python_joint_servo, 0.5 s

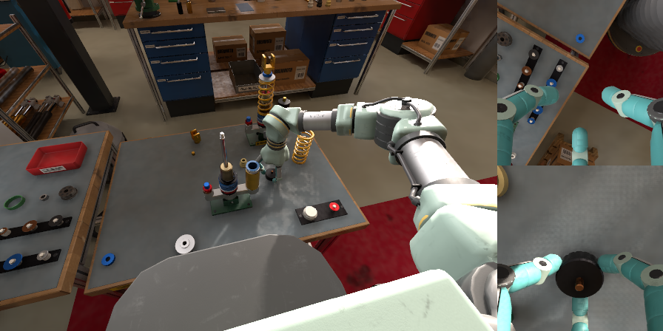R joints 80 35 -102 87 -123 85 -33, 532 -208 763, 0 0 -100, -46 -89 0, 43, tips 0 -30 146, 25 14 146, -26 15 146. L joints 145 71 -113 118 -113 137 -124, 334 379 1130, 0 0 -100, -49 -87 0, 52, tips 0 34 147, 29 -17 147, -29 -17 146. Torso joints 330. Base. Head -13 50. Camera 101 -17 1364, 62 -15 -77, -23 -97 0
right.servo_j([1.390, 0.612, -1.788, 1.514, -2.141, 1.475, -0.571])
right.gripper.move(0.043)
right.move_thumb(0.000, -0.030, 0.146)
right.move_index(0.025, 0.014, 0.146)
right.move_middle(-0.026, 0.015, 0.146)
left.servo_j([2.530, 1.240, -1.979, 2.053, -1.975, 2.391, -2.163])
left.gripper.move(0.052)
left.move_thumb(0.000, 0.034, 0.147)
left.move_index(0.029, -0.017, 0.147)
left.move_middle(-0.029, -0.017, 0.146)
torso.move(0.330)
base.move(0.000, 0.000, 0.000)
head.move(-0.231, 0.872)

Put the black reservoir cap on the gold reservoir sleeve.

right.servo_j([1.609, 0.642, -1.822, 1.625, -2.028, 1.591, -0.981])
right.gripper.move(0.029)
right.move_thumb(0.000, -0.019, 0.142)
right.move_index(0.011, 0.006, 0.140)
right.move_middle(-0.011, 0.006, 0.140)
